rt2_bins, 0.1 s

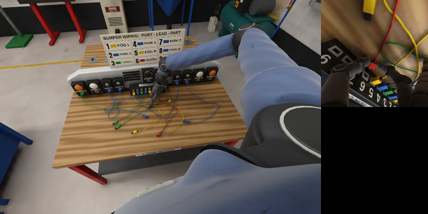R 810 -411 881, 28 1 -96, -44 89 -12, 75, tips 0 -23 176, 15 126 155, -15 22 178. Base. Head -30 53. Camera 120 -46 1752, 52 -30 -80, -51 -86 0

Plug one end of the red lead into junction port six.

0 128 128 128 128 128 128 140 128 135 128 128 128 128 128 121 128 128 128 128 128 128
